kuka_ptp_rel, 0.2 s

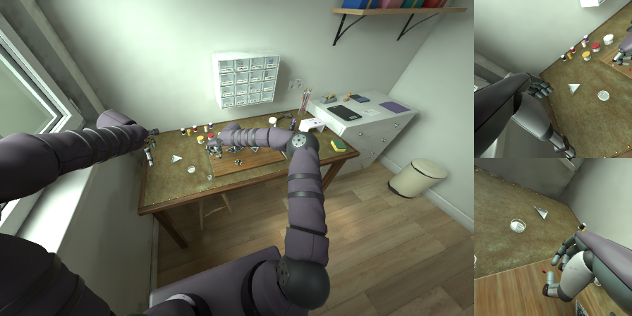R joints 23 55 43 87 -59 28 -3, 741 -106 45, 3 2 -100, 73 69 4, 3, tips 16 27 122, 16 57 123, 7 35 80, -9 32 70, -23 32 63. L joints -23 19 -11 106 -46 29 43, 653 179 233, 0 0 -100, -100 0 0, 114, tips 15 24 137, 21 -109 141, 4 -109 141, -13 -110 136, -28 -111 118. Torso joints 430. Camera 51 -25 726, 67 -22 -71, -31 -95 0

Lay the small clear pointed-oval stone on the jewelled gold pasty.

R: PTP_REL {A1 -0.36, A2 2.39, A3 -0.95, A4 -1.48, A5 -0.61, A6 -0.94, A7 -1.00}
R: GRIP(3.6)
